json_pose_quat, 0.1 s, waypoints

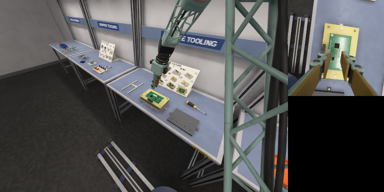R 704 456 1084, 9 17 -98, 96 -27 4, 28. Camera 55 246 1590, 66 32 -68, 43 -90 0
{"arm": {"position": [0.704, 0.456, 1.084], "rotation": [0.042, -0.793, -0.602, -0.088], "gripper": 0.028}}

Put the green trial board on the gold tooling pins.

{"done": true}
